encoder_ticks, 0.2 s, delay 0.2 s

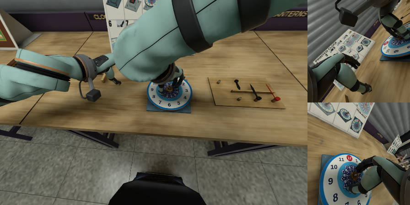R joints 161 29 -118 106 135 -92 165, 508 -12 41, 0 0 -100, 69 -73 0, 46, tips 15 8 104, 20 66 105, 5 67 105. L joints 73 84 -35 138 69 -67 76, 549 154 63, 36 -19 -91, -82 41 -41, 60, tips 13 -3 104, 18 -75 105, 4 -75 105. Torso joints 70. Base. Camera 279 10 315, 52 8 -85, 10 -99 -4
3875,2376,702,3250,3588,997,3926,46,15,8,104,20,66,105,5,67,105,2881,3003,1645,3615,2831,1286,2913,60,13,-3,104,18,-75,105,4,-75,105,70,0,0,2048

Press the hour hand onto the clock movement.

3876,2378,703,3243,3598,991,3920,44,13,11,104,20,68,105,5,68,105,2880,3002,1644,3614,2830,1287,2912,60,13,-3,104,18,-76,105,4,-74,105,70,0,0,2048
